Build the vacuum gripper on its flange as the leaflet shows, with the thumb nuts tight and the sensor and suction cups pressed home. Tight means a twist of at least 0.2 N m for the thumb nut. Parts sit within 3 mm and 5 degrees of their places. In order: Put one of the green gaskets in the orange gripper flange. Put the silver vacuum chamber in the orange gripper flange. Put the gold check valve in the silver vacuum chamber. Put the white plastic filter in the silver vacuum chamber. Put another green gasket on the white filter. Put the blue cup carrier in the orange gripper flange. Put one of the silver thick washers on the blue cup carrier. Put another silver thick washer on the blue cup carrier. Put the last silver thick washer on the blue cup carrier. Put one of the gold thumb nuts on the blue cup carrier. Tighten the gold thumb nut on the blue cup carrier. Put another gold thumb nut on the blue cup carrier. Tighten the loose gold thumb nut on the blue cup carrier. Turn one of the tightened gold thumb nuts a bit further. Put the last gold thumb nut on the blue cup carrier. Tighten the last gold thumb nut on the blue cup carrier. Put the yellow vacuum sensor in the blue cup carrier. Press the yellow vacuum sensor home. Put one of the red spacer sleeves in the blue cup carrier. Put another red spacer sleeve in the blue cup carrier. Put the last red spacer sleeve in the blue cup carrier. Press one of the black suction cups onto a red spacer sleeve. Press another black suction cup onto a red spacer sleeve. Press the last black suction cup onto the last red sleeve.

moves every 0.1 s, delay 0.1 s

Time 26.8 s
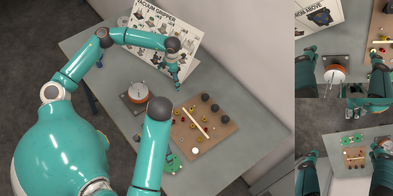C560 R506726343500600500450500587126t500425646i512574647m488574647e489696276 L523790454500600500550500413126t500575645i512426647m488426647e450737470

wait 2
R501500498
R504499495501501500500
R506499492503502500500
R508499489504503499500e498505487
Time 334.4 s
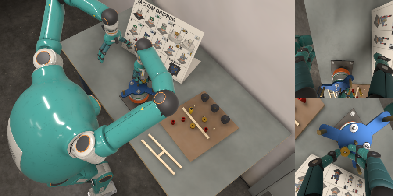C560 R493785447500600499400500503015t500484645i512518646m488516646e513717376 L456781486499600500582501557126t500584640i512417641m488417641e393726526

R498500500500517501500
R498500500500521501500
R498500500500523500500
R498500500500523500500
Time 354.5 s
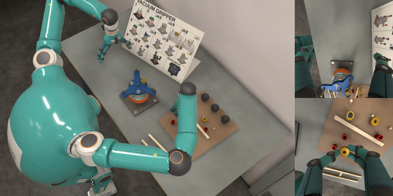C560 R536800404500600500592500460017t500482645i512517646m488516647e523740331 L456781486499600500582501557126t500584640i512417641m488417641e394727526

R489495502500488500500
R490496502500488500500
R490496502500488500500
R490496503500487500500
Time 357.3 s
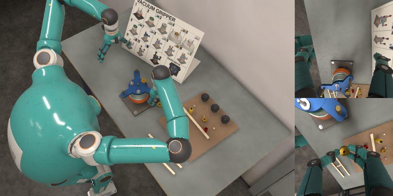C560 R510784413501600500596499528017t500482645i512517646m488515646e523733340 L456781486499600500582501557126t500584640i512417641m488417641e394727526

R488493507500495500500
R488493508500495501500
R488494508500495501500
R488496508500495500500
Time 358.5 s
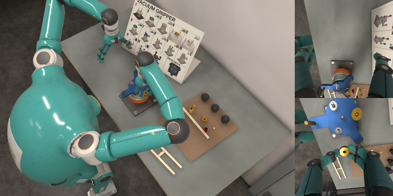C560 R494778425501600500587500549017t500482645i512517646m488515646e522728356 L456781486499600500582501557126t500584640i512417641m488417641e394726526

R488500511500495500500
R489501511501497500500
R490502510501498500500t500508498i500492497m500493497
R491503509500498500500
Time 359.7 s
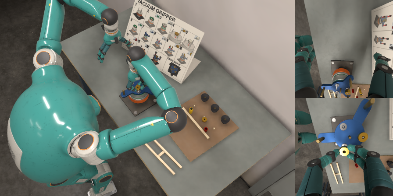C560 R486780433499600502582500557017t500482646i512517646m488515646e521729366 L456781486499600500582501557126t500584640i512417641m488417641e393726526

hold
hold
R500501500i500493498m500495498
R500502500
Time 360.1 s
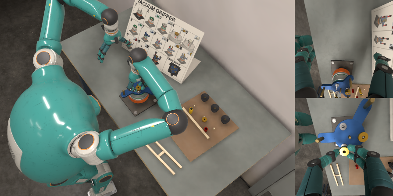C560 R487781433497600503582501557017t500482646i512517646m488515646e521730365 L456781486499600500582501557126t500584640i512417641m488417641e393726526

R500503500
R499503500
R500502500
R500502500
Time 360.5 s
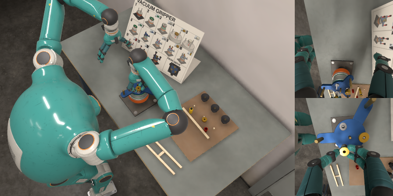C560 R486782433497600503582501557017t500482645i512517646m488515646e521731365 L456781486499600500582501557126t500584640i512417641m488417641e393726526

R500503500
R500504500e500499499
R500503500
R500502500
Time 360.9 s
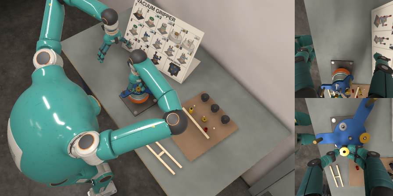C560 R487783433497600502582501557017t500482645i512517646m488515646e522731365 L456781486499600500582501557126t500584640i512417641m488417641e393726526

R500503500
hold
hold
hold
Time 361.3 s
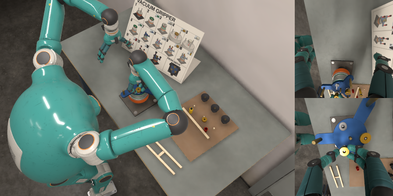C560 R487784433497600502582501557017t500482646i512517646m488515646e522731365 L456781486499600500582501557126t500584640i512417641m488417641e393726526

R500499501499507499500t500510496
R499499501497514498500
R499499501497522498500
R500500501499528499500i500492497m500494498
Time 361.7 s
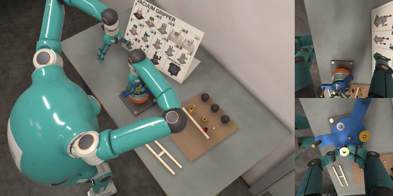C560 R486784433499600500589501545017t500482645i512517646m488515646e521730366 L456781486499600500582501557126t500584640i512417641m488417641e393726526

R500500501500537500500e497489499
R500499501500545500500 Le500504501
R500499501500549500500e496488498
R500499501500550500500 Le500503501
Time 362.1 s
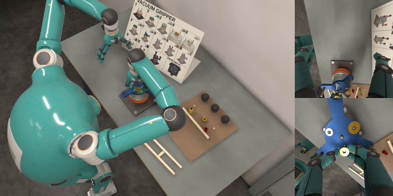C560 R486784433499600499599501488017t500482645i512517646m488515646e520727366 L456782486499600499582501557126t500584640i512417641m488417641e394727526

R500499501500550499500e494486499
R501501501500551500500
R501500501500550500500
R501500501500550500500e494487499
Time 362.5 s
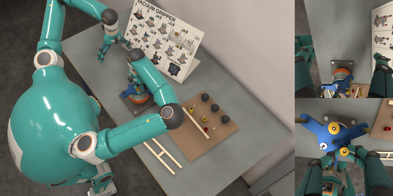C560 R486784433500600500572500431017t500482645i512517646m488515646e518722366 L456781486499600500582501557126t500584640i512417641m488417641e394728526

R501500501500550500500
R501500501500550500500
R502500501500550500500
R502500501500550500500e493487499
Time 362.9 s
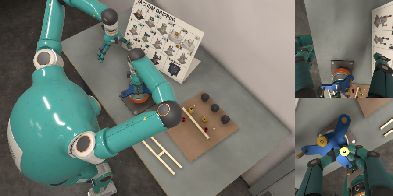C560 R486784434499600500497500400017t500482645i512517646m488515646e515717365 L456781486499600500582501557126t500584640i512417641m488417641e394727526

R501500500500550500500
R501500500500550500500
R501500500500550500500e492487499
R501500500500550500500
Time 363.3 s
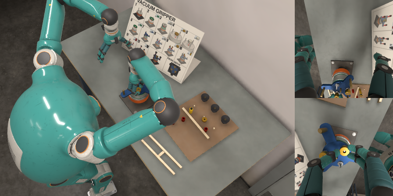C560 R486784434499600500430500428017t500482645i512517646m488516646e513712365 L456781486499600500582501557126t500584640i512417641m488417641e394727526

R501500500500550500500
R501500499500550500500e490487500
R501500499499550500500
R501500499499549500500
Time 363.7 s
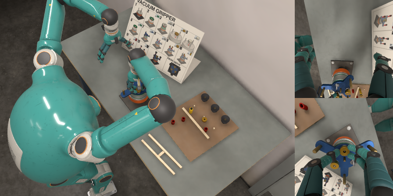C560 R487784434500600501400500495017t500482645i512517646m488516646e509707365 L456781486499600500582501557126t500584640i512417641m488417641e394727526

R501500500500541500500
R500500500500532500500
R500500500500518500500
Rt500508497i500493498m500495499
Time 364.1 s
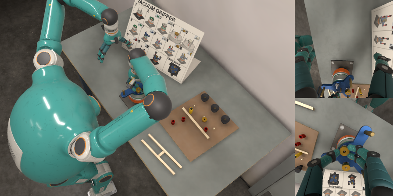C560 R487784434500600500412500548017t500482645i512517646m488515646e505702365 L456781486499600500582501557126t500584640i512417641m488417641e394727526

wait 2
R500500500500500500500t500504498i500496499m500497499
Rt500501500i500499500m500500499
Rt500499500i500501500m500502500
Rt500497500i500503500m500503500
Rt500496500i500504500m500504500
Ri500504500
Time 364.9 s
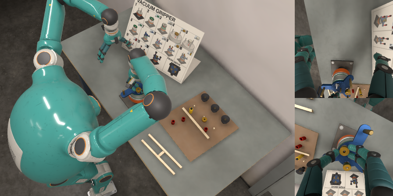C560 R487784434500600500413500550021t500480645i512519646m488517646e505702365 L456781486499600500582501557126t500584640i512417641m488417641e394727526

Ri500502500m500504500
Rt500499500i500501500
R500499500t500499500i500501500
R500497500
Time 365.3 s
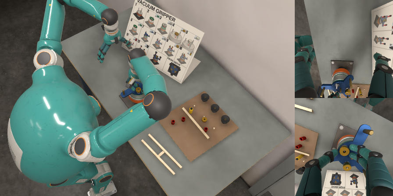C560 R487784434500600500413500550028t500477645i512522646m488522646e505702365 L456781486499600500582501557126t500584640i512417641m488417641e394727526

R500495499t500499500m500501500e496496498
R500495499
R500497500500493500500
R500498501500481500500
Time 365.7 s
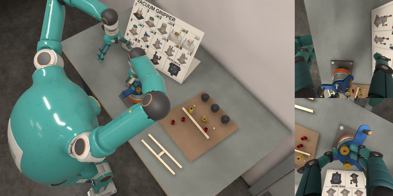C560 R487783433500600500413500550029t500476645i512523647m488523646e504701364 L456781486499600500582501557126t500584640i512417641m488417641e394728526

R500500501500469500500
R500501500500458500500
R500501500500452500500
R500500500500450500500e509512500
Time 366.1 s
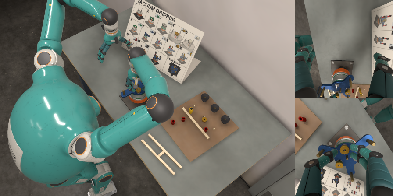C560 R487782434500600500400500509030t500476645i512523647m488523646e507705364 L456781486499600500582501557126t500584640i512417641m488417641e394728526

R500500501500450500500
R500500501500449500500
R500500500500449500500
R500500500500449500500e507511501
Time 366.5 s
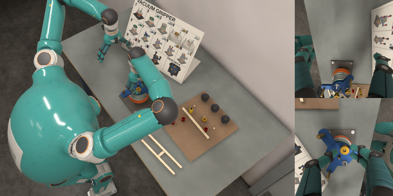C560 R487782434500600500428500431030t500476645i512523647m488523646e511710364 L456781486499600500582501557126t500584640i512417641m488417641e394728526

R499500500500450500500
R499500501500450500500
R499501500500450500500e506511501
R499500500500449500500
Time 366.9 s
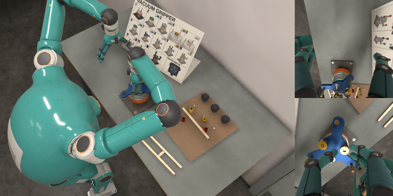C560 R486782434500600500485500401030t500476645i512523647m488523646e515716365 L456781486499600500582501557126t500584640i512417641m488417641e394728526

R499500500500450500500
R499500500500449500500e506511501
R500500500500449500500
R499500500500450501500
